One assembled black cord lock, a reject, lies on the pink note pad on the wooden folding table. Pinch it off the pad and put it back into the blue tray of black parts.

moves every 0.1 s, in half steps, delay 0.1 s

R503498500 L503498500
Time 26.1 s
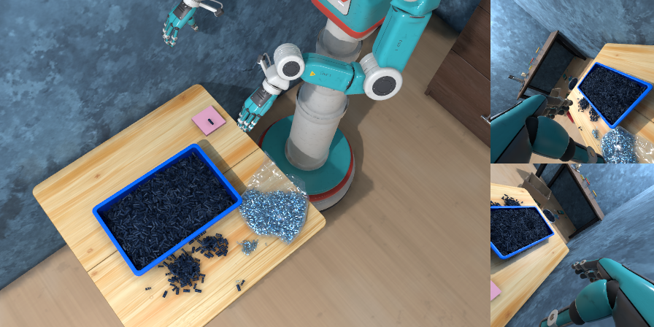C562 R468738464500600500423500436064t510492581i514569582m503570583r492570580l481569568e517711514 L510739411499600501577501563063t510508581i514431582m503430583r492430580l481431568e577713420

Rm500499500
Ri499500500m500487499r500493501l500499501
Rt500500499i497500499m500471490r500472496l501484505
Ri496500498m501464475r501461481l504464497
Rt500500498i497500498m502474472r502467465l505460478
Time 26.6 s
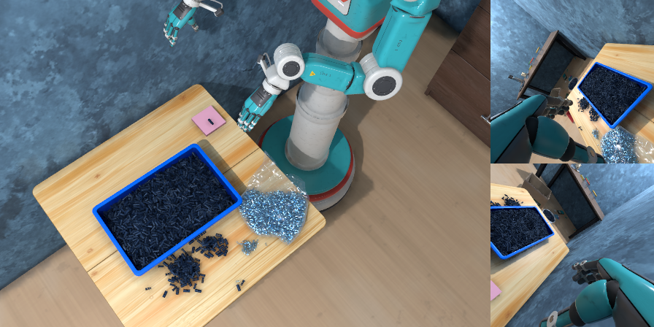C562 R468738464500600500423500436059t510493581i513569582m502554581r492559581l482564570e517711514 L510739411499600501578501563063t510508581i514431582m503430583r492430580l481431568e577713420

Rm501489480r502485469l503475470
Rl501493478
Rm500499496r500500495l500501489
Rm500500497r500500498
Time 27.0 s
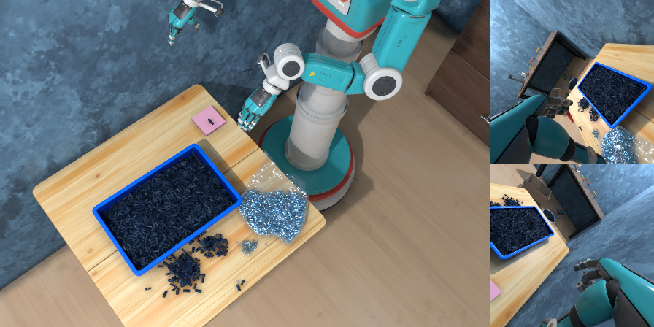C562 R468737464500600500423500436046t510493579i510569580m504529552r494527545l486525543e517711514 L510739411499600501578501563063t510508581i514431582m503430583r492430580l481431568e577713420

R512508495500502500500t500506497i500491494
R526524487500504500500t500512493i500489493
R540540479500506500500t500511493i500490493
R549552476500506500500t500509495i501491497 L503500500
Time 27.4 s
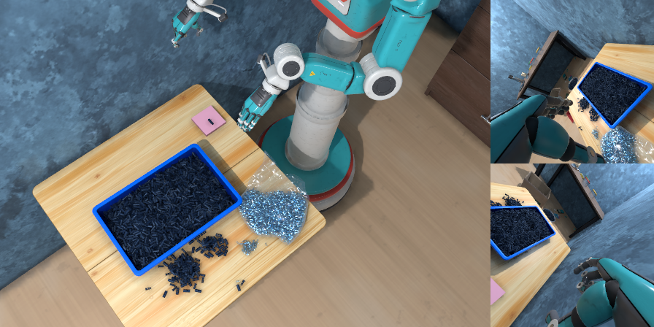C562 R470740463500600500422500437036t510499577i510560576m504529549r494527543l486526540e519712513 L510739411499600501578501563063t510508581i514431582m503430583r492430580l481431568e577713420

R548556478500506500500t500509498i501490499
R540554479499506501500t500509499i500496499
R530546483500506503500t501516496i502487495m500500498r500500499l500500499
R523536490500504500500t500501500i500496500m500500499r500500501l500500499
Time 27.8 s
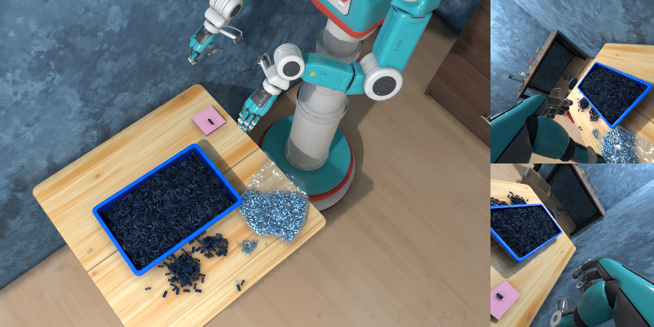C562 R480753457500600499419499441017t510513572i511549572m504529549r494527543l486526540e528715510 L510739411499600501578501563063t510508581i514431582m503430583r492430580l481431568e577713420

R514522495500502500500t501501501r500500501l501500500
R506508497t501507499i501493499r499500500
Rt503521491i504481489m500500498r500500498l500500498
Rt501504499i501496499m500500501r500500499l499500500
